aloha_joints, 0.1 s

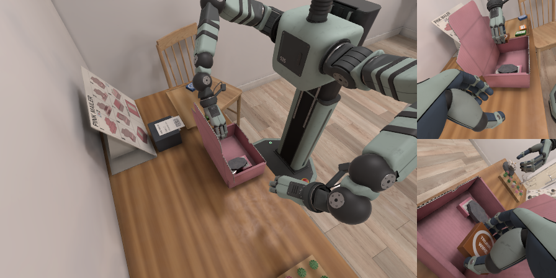R joints 119 7 42 91 3 -26 -77, 475 60 908, -1 0 -100, 0 100 0, 49, tips 12 8 105, 18 69 105, 3 69 105, -11 69 102. L joints 148 60 7 83 27 -66 -93, 431 391 972, -33 -27 -91, -63 78 0, 31, tips 13 -18 104, 18 -60 105, 3 -61 105, -10 -62 102. Torso joints 705. Base. Camera 724 565 1528, -24 -60 -76, -90 43 -6
[2.575, 1.039, 0.127, 1.448, 0.476, -1.152, -1.626, 0.38, 0.013, -0.018, 0.104, 0.018, -0.060, 0.105, 0.003, -0.061, 0.105, -0.010, -0.062, 0.102, 2.070, 0.114, 0.728, 1.593, 0.057, -0.446, -1.343, 0.61, 0.012, 0.008, 0.105, 0.018, 0.069, 0.105, 0.003, 0.069, 0.105, -0.011, 0.069, 0.102, 0.705, 0.000, 0.000, 0.000]

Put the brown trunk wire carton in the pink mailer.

[2.576, 1.039, 0.128, 1.451, 0.477, -1.151, -1.623, 0.38, 0.013, -0.017, 0.104, 0.018, -0.061, 0.105, 0.003, -0.061, 0.105, -0.010, -0.062, 0.102, 1.979, 0.026, 0.730, 1.490, 0.048, -0.409, -1.328, 0.42, 0.013, 0.025, 0.103, 0.017, 0.058, 0.104, 0.003, 0.063, 0.104, -0.010, 0.066, 0.102, 0.705, 0.000, 0.000, 0.000]
